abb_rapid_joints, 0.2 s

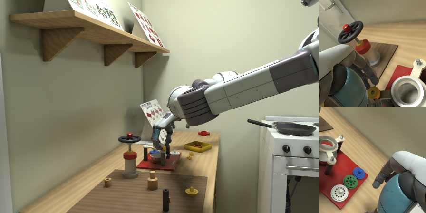R joints 79 66 -72 101 68 -49 16, 728 -358 165, 0 0 -100, 93 38 0, 38, tips 22 18 153, 21 98 155, 8 54 93. L joints 84 7 -83 79 39 -114 128, 732 -78 117, 0 0 -100, -45 -89 0, 30, tips 20 -32 153, 34 -82 154, 8 -82 154. Torso joints 523. Base. Camera 281 1089 457, 37 -92 -12, -93 -37 -1
T_ROB_R: MoveAbsJ [78.9,65.9,-72.3,100.8,68.3,-48.6,15.5], vmax, fine, tool0;
T_ROB_R: g_MoveTo 37.6;
T_ROB_R: Set_thumb [21.5,18.1,153.4];
T_ROB_R: Set_index [21.4,97.7,154.9];
T_ROB_R: Set_middle [8.5,54.4,93.0];
T_ROB_L: MoveAbsJ [84.4,6.9,-83.3,79.0,39.1,-114.2,127.8], vmax, fine, tool0;
T_ROB_L: g_MoveTo 29.7;
T_ROB_L: Set_thumb [20.5,-31.8,152.7];
T_ROB_L: Set_index [34.1,-81.9,153.9];
T_ROB_L: Set_middle [8.2,-82.0,153.6];
Set_torso [522.7];
Set_base [0.0,0.0,0.0];

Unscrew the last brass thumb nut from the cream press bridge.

T_ROB_R: g_MoveTo 37.8;
T_ROB_R: Set_thumb [21.4,17.8,153.4];
T_ROB_R: Set_index [21.6,97.1,154.9];
T_ROB_R: Set_middle [8.4,53.9,92.6];
T_ROB_L: MoveAbsJ [84.5,7.1,-83.4,79.2,39.1,-114.0,127.4], vmax, fine, tool0;
T_ROB_L: g_MoveTo 35.5;
T_ROB_L: Set_thumb [21.2,-30.3,153.7];
T_ROB_L: Set_index [34.1,-85.3,154.9];
T_ROB_L: Set_middle [9.3,-86.4,154.6];
Set_base [0.1,0.0,0.0];
